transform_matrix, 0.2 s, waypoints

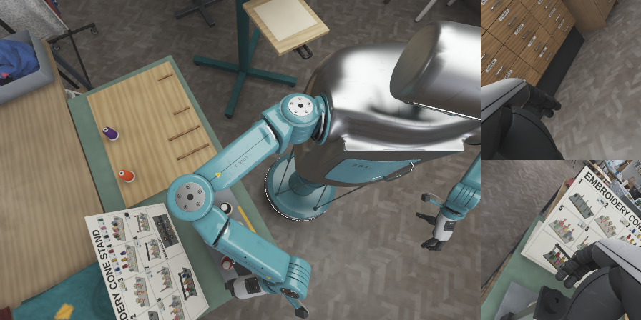R 450 -353 187, 1 0 -100, 29 -96 0, 60, tips 15 9 124, 21 84 125, 4 84 125. L 294 325 -14, 0 0 -100, -100 0 0, 96, tips 15 12 123, 21 -106 124, 4 -106 125. Base. Camera 314 -357 928, -31 -3 -95, -2 100 -3
right matrix: 0.957 0.291 0.006 0.450 0.291 -0.957 -0.001 -0.353 0.005 0.003 -1.000 0.187; gripper: 0.060; thumb: 0.015 0.009 0.124; index: 0.021 0.084 0.125; middle: 0.004 0.084 0.125
left matrix: 0.000 -1.000 0.000 0.294 -1.000 0.000 0.000 0.325 0.000 0.000 -1.000 -0.014; gripper: 0.096; thumb: 0.015 0.012 0.123; index: 0.021 -0.106 0.124; middle: 0.004 -0.106 0.125
base: 0.000 0.000 0.000

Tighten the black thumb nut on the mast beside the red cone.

right matrix: 0.957 0.291 0.006 0.440 0.291 -0.957 -0.001 -0.354 0.006 0.003 -1.000 0.236; gripper: 0.061; middle: 0.004 0.085 0.125
left matrix: 0.000 -1.000 0.000 0.294 -1.000 0.000 0.000 0.324 0.000 0.000 -1.000 -0.014
